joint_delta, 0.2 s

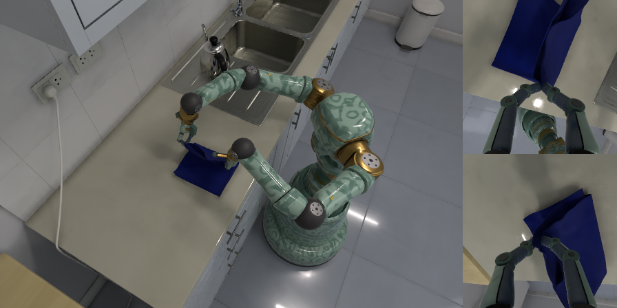R joints 117 22 -97 54 -79 83 7, 580 -118 971, 27 12 -96, -87 -40 -29, 0, tips 0 -6 96, 0 4 97. L joints 110 29 -80 92 -79 80 -44, 462 1 974, 18 -38 -91, -37 -88 30, 0, tips 0 6 96, 0 -2 95. Torso joints 245. Camera 602 538 1869, -15 -53 -84, -96 28 0

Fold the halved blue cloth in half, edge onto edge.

R505493502489502507497500t500536463i500462440 L506497504492506508497500t500464462i500538444
